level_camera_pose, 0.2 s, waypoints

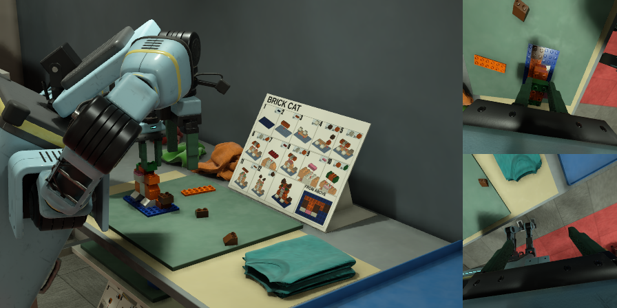R -104 473 1438, 0 100 0, 38 0 -92, 110. L -226 673 1973, 0 100 0, -85 0 -53, 31. Base. Camera 1613, 0 31 95, 100 1 0
R474618609500600500538500408110 L443668743500600500415500447031 B500500500

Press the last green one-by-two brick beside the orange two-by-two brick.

L443670743500600500415500447000
